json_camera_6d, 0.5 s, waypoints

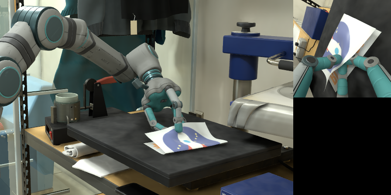R 85 94 1335, 34 76 -55, -29 64 71, 0, tips 0 -11 175, 7 5 174, -7 6 174. Camera 408, 2 -98 -22
{"arm": {"position": [0.085, 0.094, 1.335], "rotation": [-0.896, 0.080, -0.436, -0.289, 0.639, 0.713], "gripper": 0.000, "thumb": [0.000, -0.011, 0.175], "index": [0.007, 0.005, 0.174], "middle": [-0.007, 0.006, 0.174]}}

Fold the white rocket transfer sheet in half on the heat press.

{"arm": {"position": [0.079, 0.075, 1.343], "rotation": [-0.896, 0.077, -0.437, -0.389, 0.338, 0.857], "gripper": 0.151, "thumb": [0.000, -0.084, 0.179], "index": [0.074, 0.043, 0.178], "middle": [-0.077, 0.045, 0.178]}}
